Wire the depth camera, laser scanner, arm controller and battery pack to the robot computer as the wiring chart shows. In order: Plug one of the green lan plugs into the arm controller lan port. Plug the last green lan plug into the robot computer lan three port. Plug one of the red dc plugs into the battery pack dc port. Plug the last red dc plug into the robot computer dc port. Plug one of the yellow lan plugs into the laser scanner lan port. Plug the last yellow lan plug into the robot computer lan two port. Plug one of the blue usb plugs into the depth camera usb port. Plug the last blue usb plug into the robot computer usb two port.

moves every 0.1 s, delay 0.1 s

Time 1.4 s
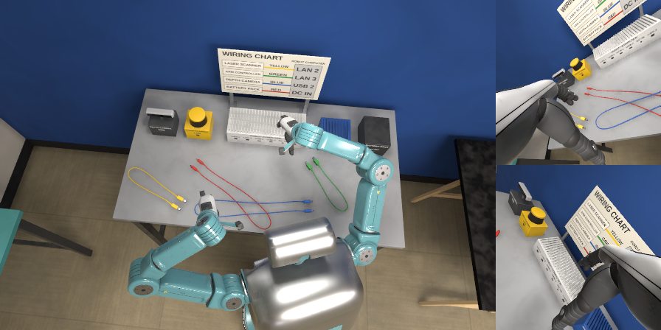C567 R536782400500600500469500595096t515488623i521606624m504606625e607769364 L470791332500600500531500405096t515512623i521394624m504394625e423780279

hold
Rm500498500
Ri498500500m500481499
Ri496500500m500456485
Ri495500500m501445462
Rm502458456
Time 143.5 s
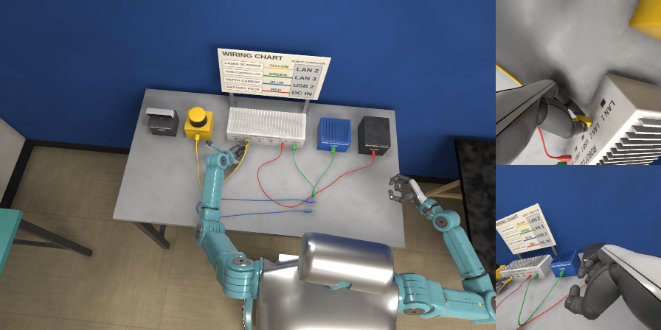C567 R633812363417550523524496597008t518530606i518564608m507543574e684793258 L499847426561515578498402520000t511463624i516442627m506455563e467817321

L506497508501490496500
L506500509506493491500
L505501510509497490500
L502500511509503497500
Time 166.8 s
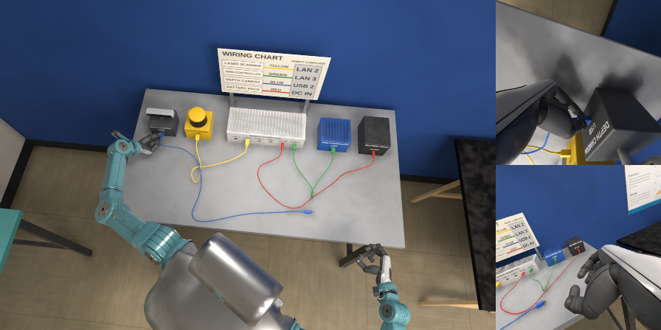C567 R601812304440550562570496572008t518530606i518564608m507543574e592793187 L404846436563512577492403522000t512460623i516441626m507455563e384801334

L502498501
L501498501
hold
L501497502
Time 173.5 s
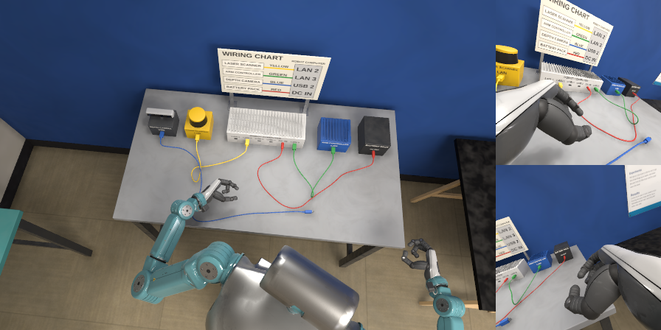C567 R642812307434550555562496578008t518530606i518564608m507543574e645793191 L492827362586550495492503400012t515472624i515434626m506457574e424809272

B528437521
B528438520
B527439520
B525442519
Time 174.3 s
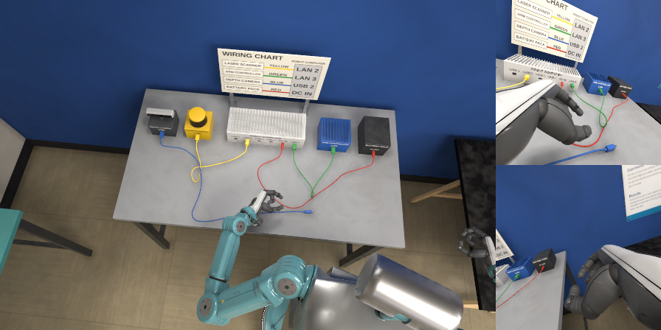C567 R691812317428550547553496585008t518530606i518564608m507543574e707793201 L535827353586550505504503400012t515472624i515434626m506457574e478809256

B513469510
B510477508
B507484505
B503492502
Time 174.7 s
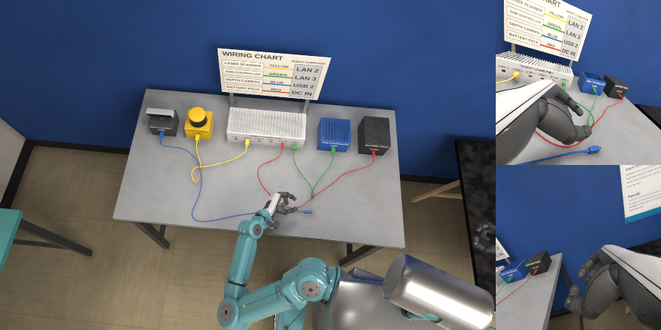C567 R704812320426550545550496587008t518530606i518564608m507543574e724793205 L547827352586550508507503400012t515472624i515434626m506457574e492809253

hold
hold
hold
hold
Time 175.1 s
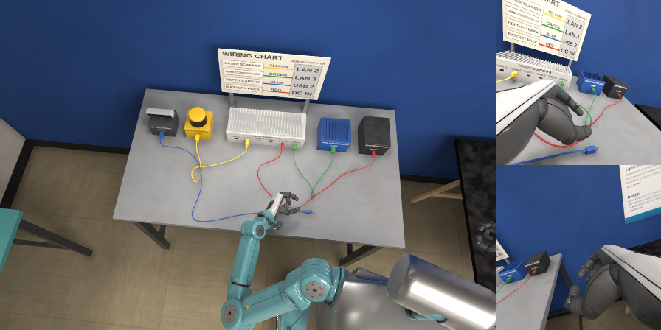C567 R705812321426550545550496587008t518530606i518564608m507543574e726793206 L548827351586550508508503400012t515472624i515434626m506457574e494809253

hold
hold
L500501500
L501506500
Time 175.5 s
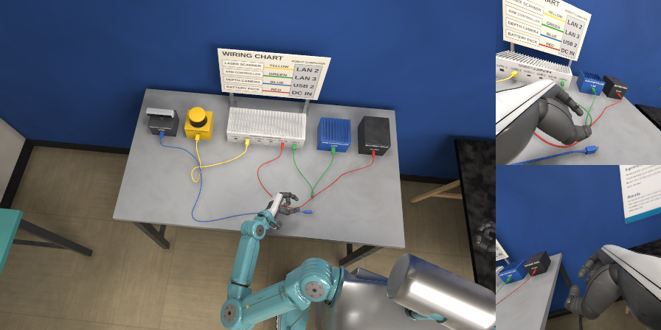C567 R705812321426550545550496587008t518530606i518564608m507543574e726793206 L548827352586550508508503400012t515472624i515434626m506457574e494809253

L501513499
L502521499
L502527499
L502529499
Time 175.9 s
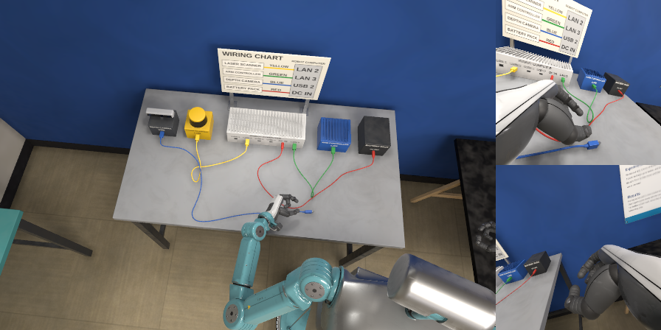C567 R705812321426550545550496587008t518530606i518564608m507543574e726793206 L549834351586550508508503400012t515472624i515434626m506457574e496811252

L501527499501499500500
L501520500
L500514500
L500507500
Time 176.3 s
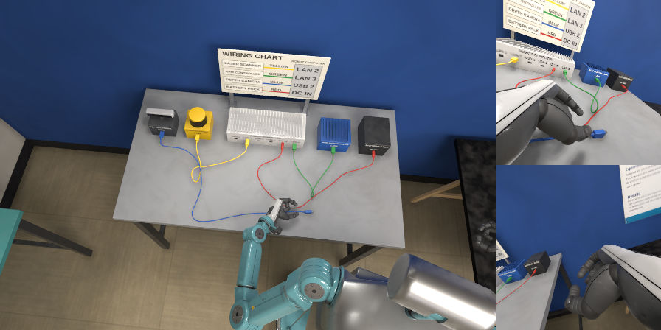C567 R706812321426550545550496587008t518530606i518564608m507543574e726793206 L549844351586550509508504400012t515472624i515434626m506457574e501815251

hold
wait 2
L500500500
L505502500
L513505500
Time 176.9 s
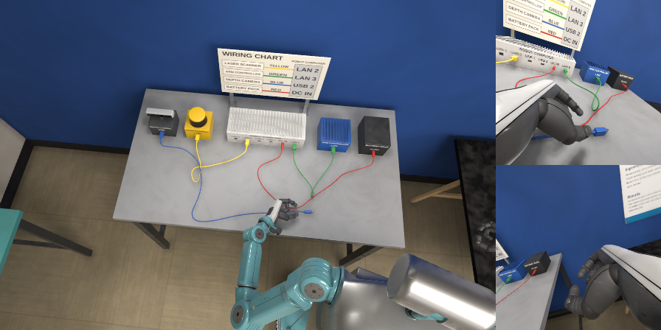C567 R706812321426550545550496587008t518530606i518564608m507543574e726793206 L549845351586550509508504400012t515472624i515434626m506457574e502816251

L519508500
L522512500
L521514500
L516514501
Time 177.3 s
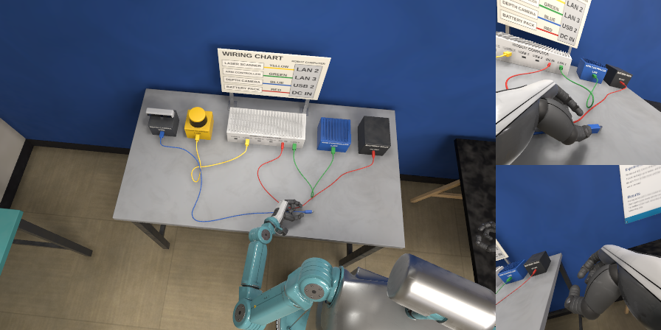C567 R706812321426550545550496587008t518530606i518564608m507543574e726793206 L556848351586550509508504400012t515472624i515434626m506457574e504818252

L510512500
L506509500
L503506500
L502503500
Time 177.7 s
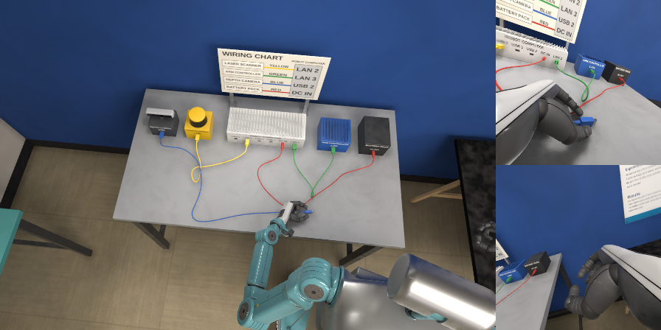C567 R705812321426550545550496587008t518530606i518564608m507543574e726793206 L561853351586550509508504400012t515472624i515434626m506457574e507821253

hold
hold
Lt500499501i500504500
Lt500497501i501506500
Lt500496500i501507499
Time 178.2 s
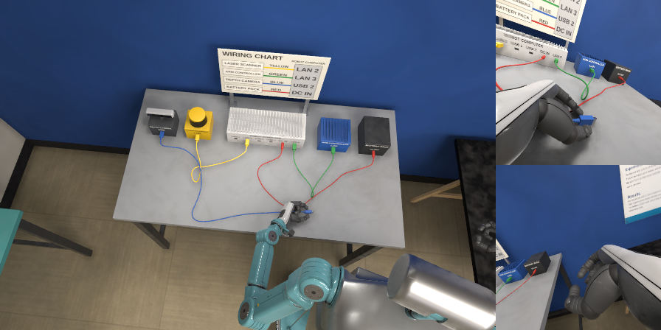C567 R705812321426550545550496587008t518530606i518564608m507543574e726793206 L562854351586550509508504400011t515472624i515435626m506457574e508821253

Lt499494500i500507500
Lt499494500i500505500
Lt499495500i500505500
Lt499498500
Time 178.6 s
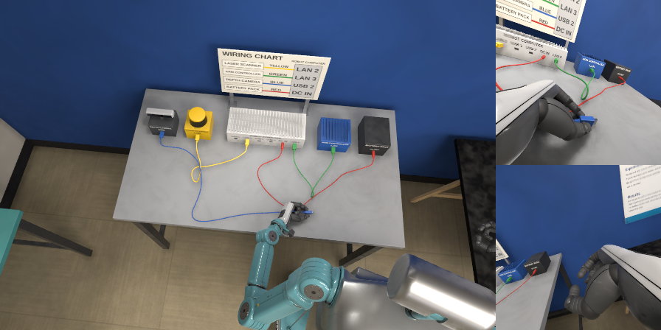C567 R706812321426550545550496587008t518530606i518564608m507543574e726793206 L562854351586550509508504400002t516467625i516442626m506457574e508821253

Lt499493498i501508498m500500499
Lt500488496i502512496m500500497
Lt500492497i502509497
Lm500500497
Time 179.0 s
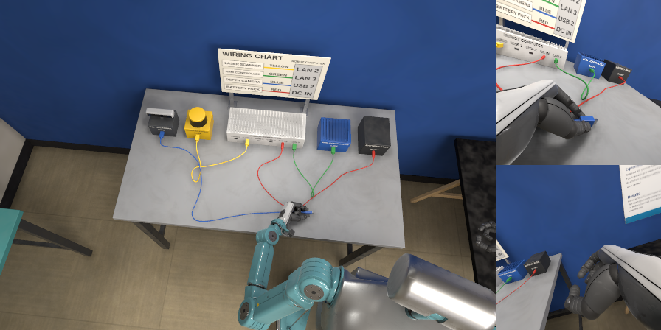C567 R706812321426550545550496587008t518530606i518564608m507543574e726793206 L562854351586550509508504400000t516465625i516444626m506457573e508821253

Lm500500497
Lt500492498m500500497
L500497500
L500492500m500500497
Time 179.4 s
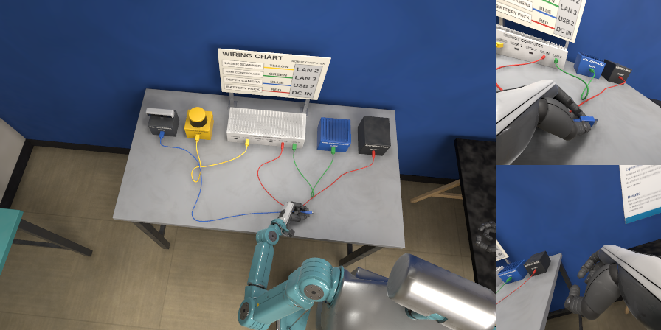C567 R706812321426550545550496587008t518530606i518564608m507543574e726793206 L562854351586550509508504400000t516466624i517445626m506457569e508821253

L500485500
L500480500
L500479500
L500481500
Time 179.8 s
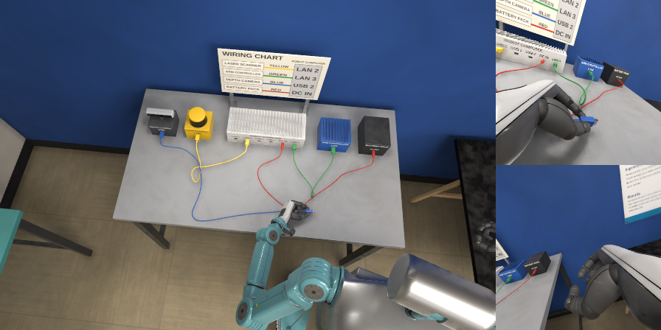C567 R705812321426550545550496587008t518530606i518564608m507543574e726793206 L562849351586550509508504400000t515466625i517445626m506456566e506820253

L500486500
L500491500
hold
hold
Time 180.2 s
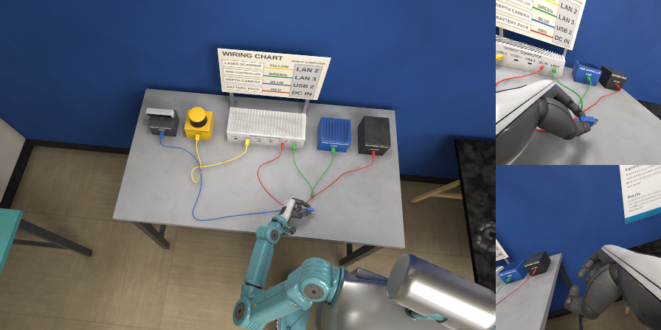C567 R706812321426550545550496587008t518530606i518564608m507543574e726793206 L562842351586550509508504400000t515466625i517445626m506456566e504818253

L500500500
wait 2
L498497503496497500500t501490497i501509497m500499498
L496493507492493500500t501489497i501510497
L492490512487489500500m500499498
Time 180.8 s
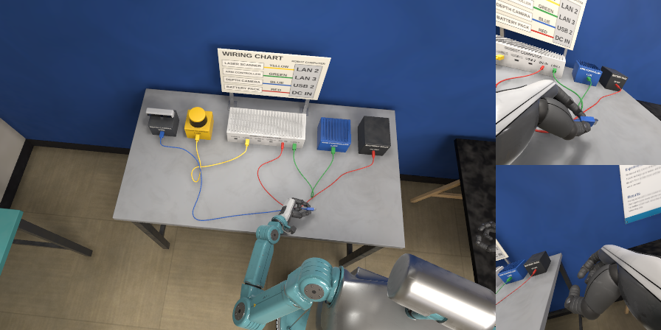C567 R705812321426550545550496587008t518530606i518564608m507543574e726793206 L561842352586550509510502401001t515466625i517445626m506456566e503818253

L488489517483486499500m500499498
L482488524480482497500t501489497i501511496
L477489529478480495500t501487496i502513495
L474492532478479494500t502485495i503515494
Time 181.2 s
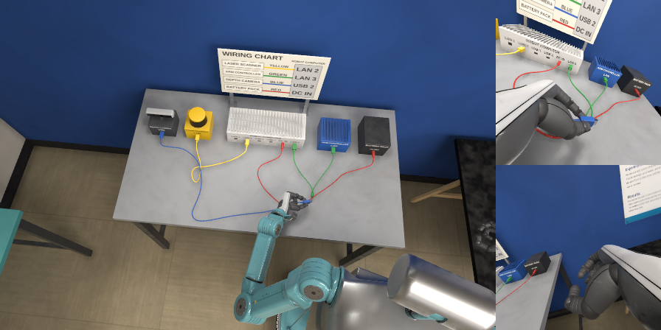C567 R706812321426550545550496587008t518530606i518564608m507543574e726793206 L556837359585551514529479406001t516466625i516445626m506455563e505821259

L473494533478479493500t502483494i503516494
L473497534479479491500t502481493i503517493
L473500535480479489500t502479493i503519492
L474503534481480488500t502480493
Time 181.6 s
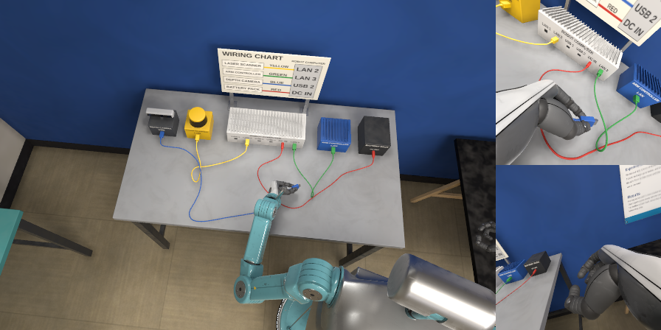C567 R705812321426550545550496587008t518530606i518564608m507543574e726793206 L545835373584548524549448430000t516465624i517445626m506455563e504823275

L475505533482480487500
L477507532483479486500
L479508531484479485500
L482510530485479483500
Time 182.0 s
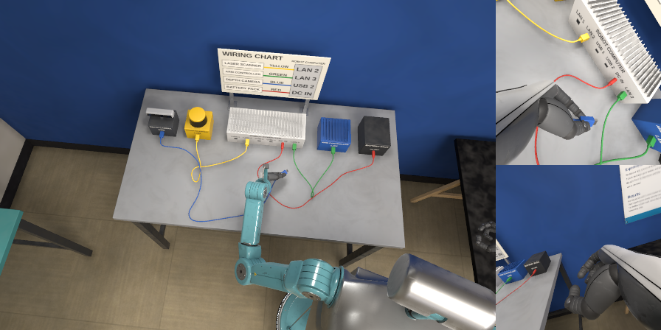C567 R705812321426550545550496587008t518530606i518564608m507543574e726793206 L535836387584539537552423463000t515465625i516445626m506455563e505822290

L485511528487479482500
L488513526488479482500
L490513524489479481500
L493513522491479480500
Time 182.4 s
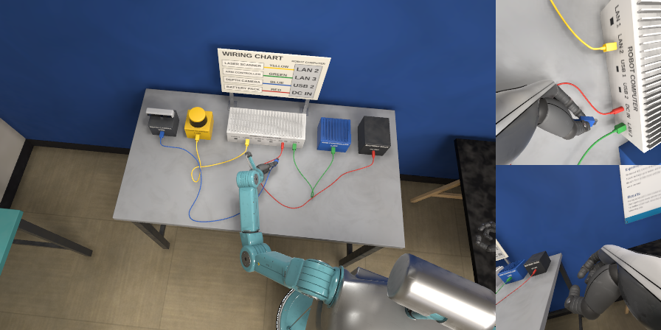C567 R705812321426550545550496587008t518530606i518564608m507543574e726793206 L528840400579527555536407494000t515465625i516445626m506455563e510821301

L496512520492479480500
L499511517494481482500
L499508515496485486500
L500507514498491492500
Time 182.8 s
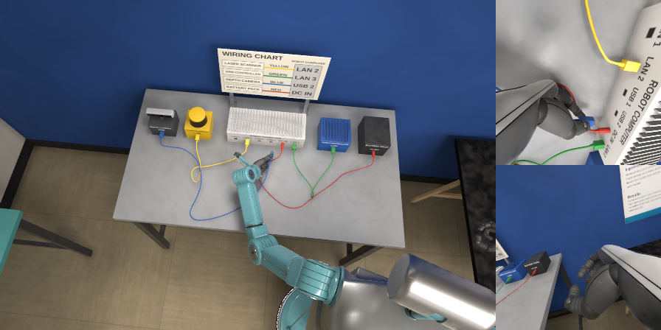C567 R705812321426550545550496587008t518530606i518564608m507543574e726793206 L525845409566514574507401512000t515465625i516445626m506455563e517823307

L500505516499495496500t502483494i503517493
L501504514t501488497i502512496
L501502510t500490497i501510496
L500500505
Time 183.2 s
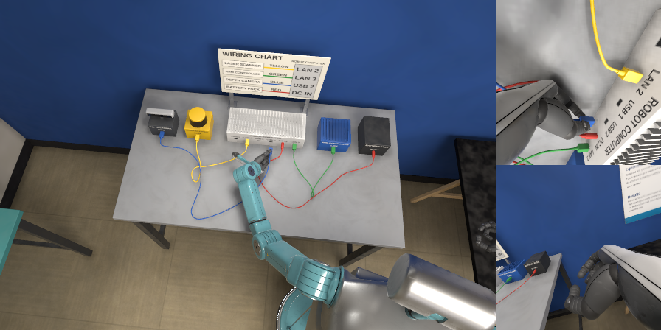C567 R706812321426550545550496587008t518530606i518564608m507543574e726793206 L525847416560510579497401514000t515465625i517445626m506455563e520822312

hold
Li502511497
hold
hold
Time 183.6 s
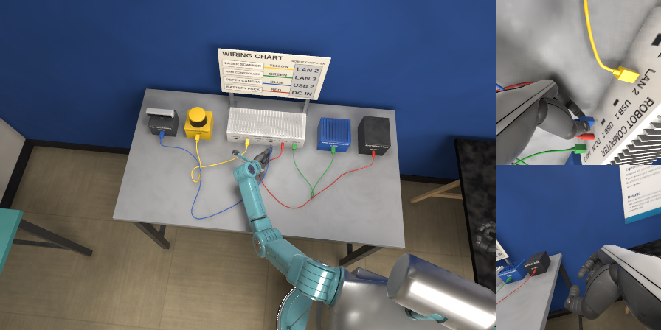C567 R705812321426550545550496587008t518530606i518564608m507543574e726793206 L525847417560510579498401514001t515465625i516444626m506455563e520821313

hold
L500500504499499500500
L500500507497498499500
L501500508
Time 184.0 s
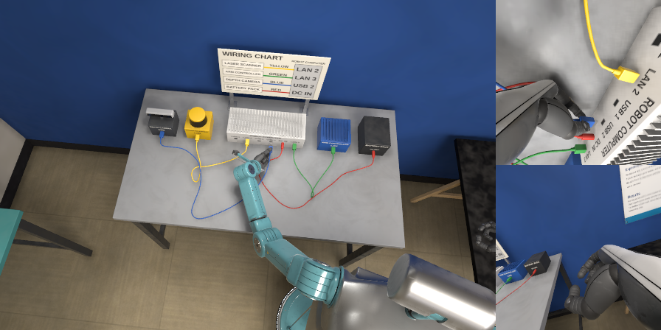C567 R705812321426550545550496587008t518530606i518564608m507543574e726793206 L525847417560511580498401515001t515465625i516444626m506455563e520821314

L501500506
L500500504
L500500503
L500500503498501496500
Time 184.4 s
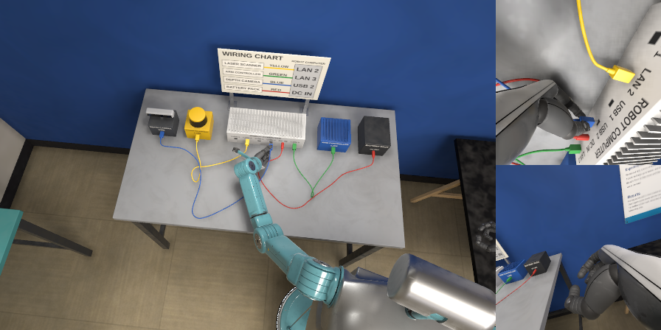C567 R705812321426550545550496587008t518530606i518564608m507543574e726793206 L526847420559512580497401517001t515465625i516444626m506455563e521819317

L500499503496501493500
L501499502496497496500
L502499502498493502500t502488497i502512496
L503501501504494506500t502486496i502514495
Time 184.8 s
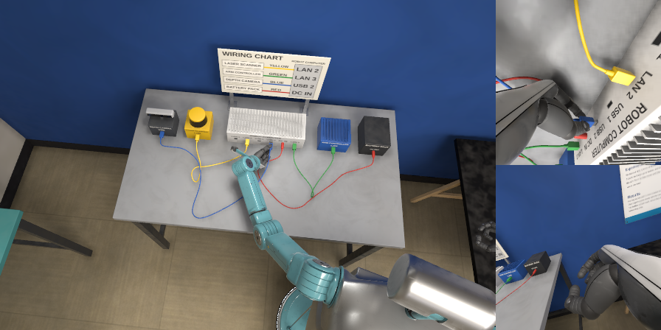C567 R705812321426550545550496587008t518530606i518564608m507543574e726793206 L525847421559512580491403521001t514465625i516444626m506455563e521817319

L502502502508498507500t502485495i502516494
L500502503505502502500t503483494i503518493
L498500504499505496500t503481493i504520492
L498499503497505495500t503480493i503522491
